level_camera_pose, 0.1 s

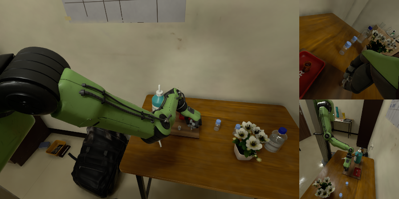R 190 671 595, 2 100 -2, 96 -3 -27, 9, tips 15 33 125, 24 55 125, 7 59 125, -10 41 59. Base. Camera 729, -4 62 78, 100 6 0
R547668399502600498596497473009t500500500i500500500m500500500r500500500 B500500500

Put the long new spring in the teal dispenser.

R547663400504600498596496474000t500505499i500498499m500498499
